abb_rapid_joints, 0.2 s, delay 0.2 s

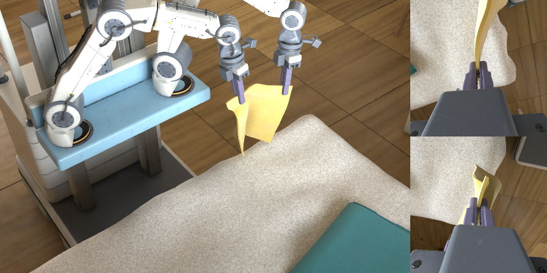R joints -60 28 82 0 62 145, 534 254 262, 7 13 -99, -99 -8 -8, 4. L joints 38 11 109 5 63 -145, 576 389 256, 3 -9 -100, -97 25 -5, 3. Torso joints 452. Camera 1542 -550 1322, -61 41 -68, 58 81 -4
T_ROB_R: MoveAbsJ [-59.9,27.9,81.6,0.2,62.1,144.8], vmax, fine, tool0;
T_ROB_R: g_MoveTo 3.5;
T_ROB_L: MoveAbsJ [37.9,10.5,108.5,5.5,62.9,-144.9], vmax, fine, tool0;
T_ROB_L: g_MoveTo 3.0;
Set_torso [451.7];

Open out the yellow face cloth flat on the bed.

T_ROB_R: MoveAbsJ [-60.8,27.8,82.8,1.9,60.2,152.1], vmax, fine, tool0;
T_ROB_R: g_MoveTo 0.0;
T_ROB_L: MoveAbsJ [37.2,11.1,107.5,0.5,62.2,-143.3], vmax, fine, tool0;
T_ROB_L: g_MoveTo 0.0;
